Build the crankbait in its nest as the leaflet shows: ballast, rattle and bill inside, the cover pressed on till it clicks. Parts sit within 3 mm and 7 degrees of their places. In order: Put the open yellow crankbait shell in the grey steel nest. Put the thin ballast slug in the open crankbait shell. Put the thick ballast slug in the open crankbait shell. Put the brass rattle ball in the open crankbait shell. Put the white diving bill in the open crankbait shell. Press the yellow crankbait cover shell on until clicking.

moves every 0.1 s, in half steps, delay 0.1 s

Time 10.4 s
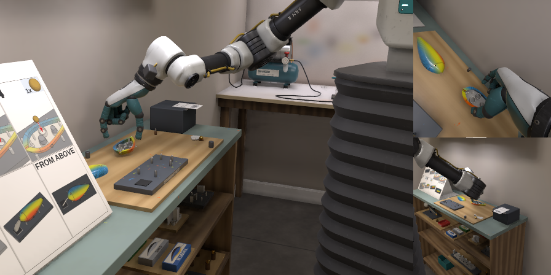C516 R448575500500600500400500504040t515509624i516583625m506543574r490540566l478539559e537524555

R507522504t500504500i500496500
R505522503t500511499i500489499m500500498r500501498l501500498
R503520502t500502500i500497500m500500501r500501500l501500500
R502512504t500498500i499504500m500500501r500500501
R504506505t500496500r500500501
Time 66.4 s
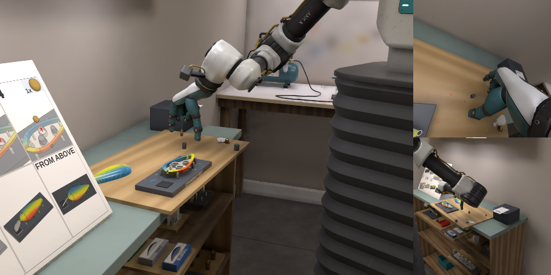C516 R486574513500600500426500568062t518495625i515600625m507543574r490540566l479539559e551525566

Ri500504499
hold
hold
hold
R502512501t500512502i500489502
R501528498
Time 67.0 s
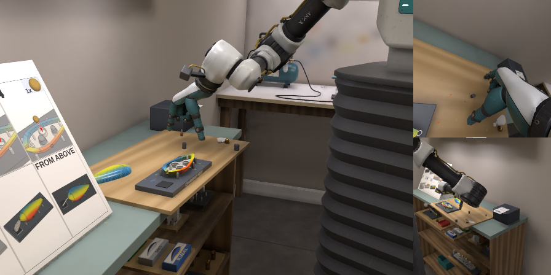C516 R486575513500600500426500568069t516490624i515603625m507543574r490540566l479539559e552526565

R501534498t500514501i500487501
R503528502t499510500i499489500
R505516503t499509499i499490499
Rt500511500i500490500
R502500504t500511500i500489500
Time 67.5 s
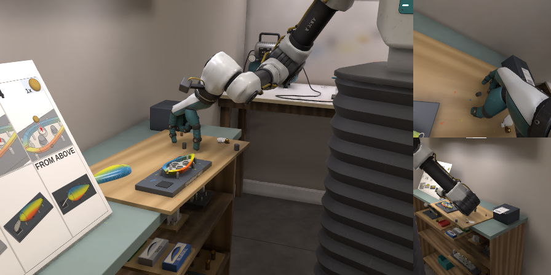C516 R486581512500600500426500568040t515509624i515584625m507543574r490540566l479539559e558533560

Rt500511500i500488500
Rt500509500i500488500
Rt500509500i500488500
Rt500509500i500494500
Rt500503500
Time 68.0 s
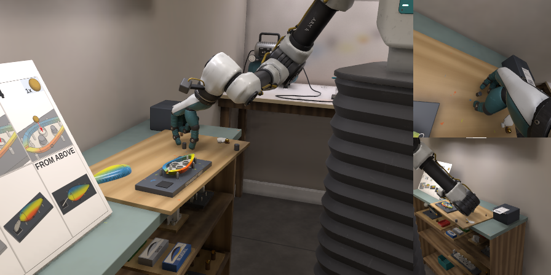C516 R486581512500600500426500568017t515523625i515567626m507543574r490540566l479539559e558533560

Rt501510498i502488497m500500499r500500499l500500499
R501496505t500504500i500498500m500500501r499500500l500500501
Rt501510497i502490497m500500499r500500499l500500499
Rt499500500i499505501m500500501r500500501l500500501
hold
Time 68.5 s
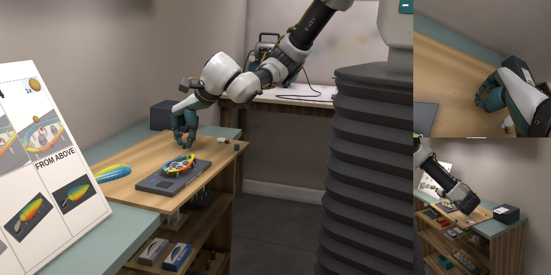C516 R486581512500600500426500568003t516533623i516559624m507543573r490540565l478539559e558533560

Rt499496501i499505501
Rt500498501i500502501
Rt500503501i500497501
Rt500504500
Rt500505500i500494500
Rt500505500i501493500
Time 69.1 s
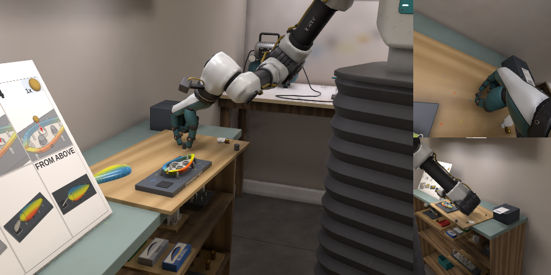C516 R486581512500600500426500568005t515532624i515561626m507543574r490540566l478539560e558533560

Ri501493499
Rt500502500i501494500
Rt501504499i501494498m500500499r500500499l501500499
Rt501508497i501492497m500500497r500500497l501500497
hold
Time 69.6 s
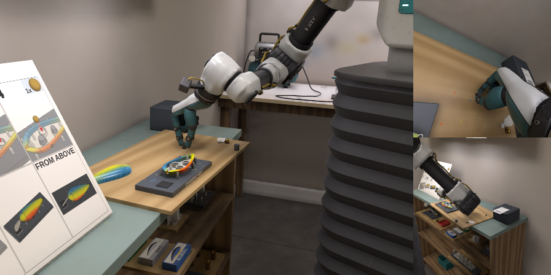C516 R486581512500600500426500568001t515534625i516557627m507543574r490540566l478539560e558533560

Rt501511497i502490497m500500497r500500497
Rt500508498i501491498m500500497r500500497l500500497
R503494502t500506499i501493498m500500497
R503472499m500500497r500501498l500501498
R502450492500496500500m500501498
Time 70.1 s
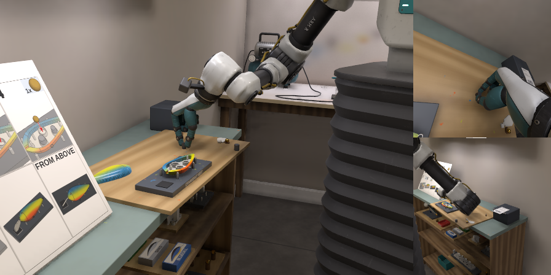C516 R486580512500600500426500568000t515535625i516556626m507543569r490540561l479539555e557532561

R501442470500482500500t501507498
R502450448500466500500
R504462437500454500500
R506474437499450502500
R507484439499448502500
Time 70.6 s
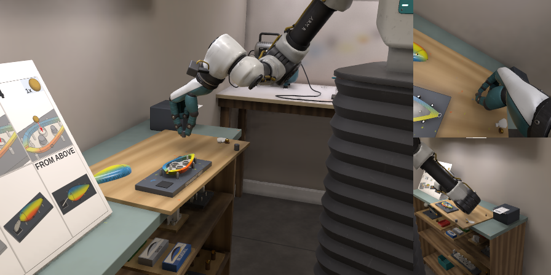C516 R486569501500600500412500548000t515535625i516556626m507544567r490541560l479540554e556535556

R508490438499448502500
R506492437500450500500
R506496437500450500500
R507500435500450500500
R507504435499448502500
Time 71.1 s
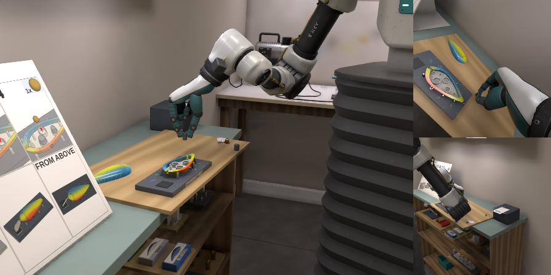C516 R487567485500600500400500506000t515535625i516556626m507544567r490541560l479540554e561543545

R506508437499448502500
R505512443499452502500
R507520456498460499500
R507528472498470499500t502508498
R505520487i501492498
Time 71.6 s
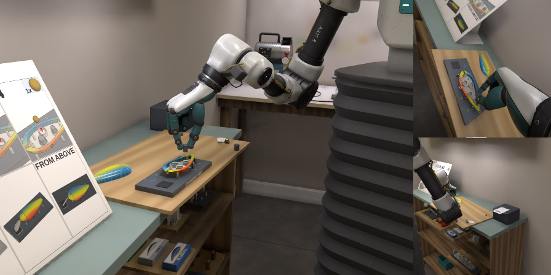C516 R488571471500600500406500467000t515535625i516556626m507544567r490541560l479540554e564547539

R504508498499494502500r499501499
Rt501507498i501493498
hold
hold
Rr500500501
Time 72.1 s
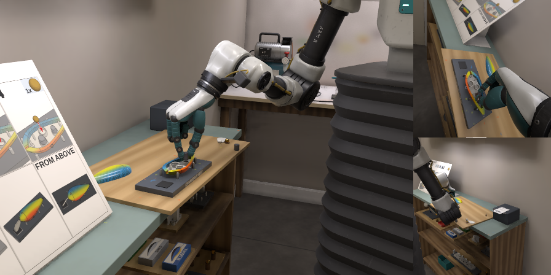C516 R489573469499600499408499462000t515535625i516557626m507544567r490542560l479540554e564547539

hold
R503500502
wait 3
R504508500501500498500
R504514500
R504512500
hold
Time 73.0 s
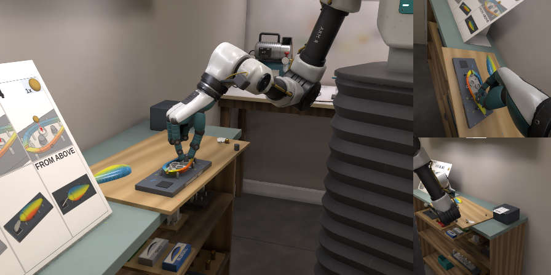C516 R489575469500600500407500462000t515535625i516557626m507544567r490542561l479540555e566548538

hold
hold
hold
Rt501503499i501496499
Rt499500500i500499500
Rt500498500i500502500
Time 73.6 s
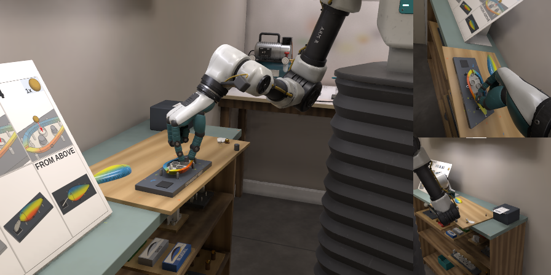C516 R489575469500600500407500462001t515535625i516558627m507544567r490542561l479540555e566548538

Rt500496500i499504500
Rt500494500i499507499m500500502r500500501l500500501
Ri499505499m500499503r500500502l500499502
Rt500498500i500502499m500499504l501498503
Rm500499504r500500502l501499503
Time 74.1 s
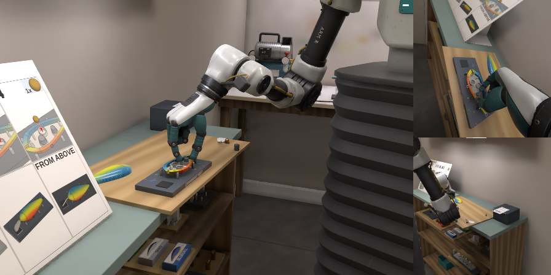C516 R489575469500600500407500462009t515529625i515563626m507543570r490541562l478539556e566548538

Rt500501500i500499500r500500502
Rm499500502r500500502
Rt500502500r500499503l500500502
Rm500501501r500499501
Rr500499501l500500501
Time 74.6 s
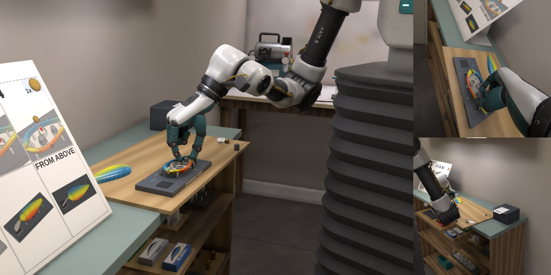C516 R489575469500600500407500462007t515531625i515562626m506543574r490541566l479539560e566548538

R502494501m500500501
R502478501
R498460508500504500500
R488460537500518500500
R475470568500534500500
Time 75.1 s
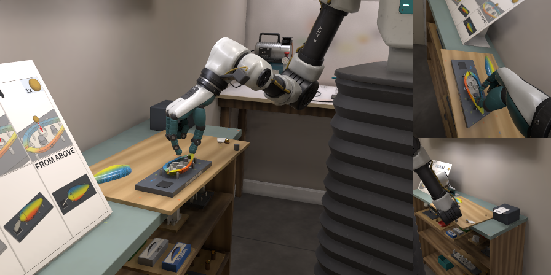C516 R488570471500600500406500466007t515531625i515562626m506543575r490540566l479539560e561545541

R467490594500544500500
R464506606501548503500
R465524605501542503500
R469536593501536503500
R480544562500522500500
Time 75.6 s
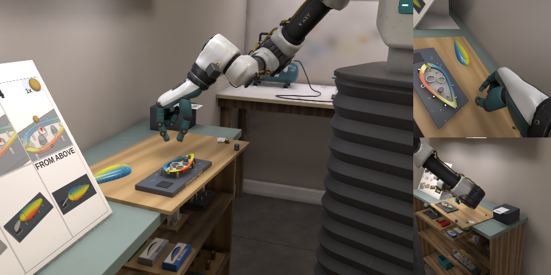C516 R478573494499600500400499501007t515531625i515562626m506543575r490540566l479539560e549523565

R492548534
R498538515
R500522507
R502514504
R503514502
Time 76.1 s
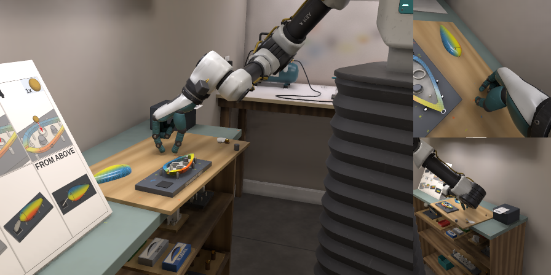C516 R477582498500600500400500505007t515531625i515562626m506543575r490540566l479539560e553527564

R503508502
R502506504
R494506506
R484506507
R476506509
